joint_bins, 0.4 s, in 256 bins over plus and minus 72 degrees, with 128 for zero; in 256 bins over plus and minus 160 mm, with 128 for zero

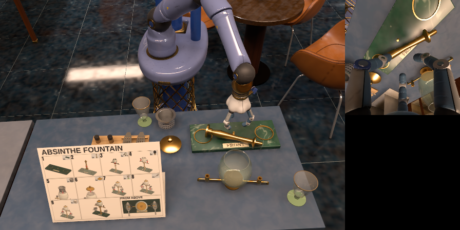R joints -56 47 -18 84 16 52 12, 441 373 149, 0 -2 -100, 93 37 -1, 56, tips 0 -36 147, 31 18 146, -31 18 146. Torso joints 588. Base. Camera 1256 309 1065, -66 -16 -74, -17 98 -5

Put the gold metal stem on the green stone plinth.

124 136 121 124 137 127 151 101 128 128 128 128 128 128 128 128 128 128 128 128 128
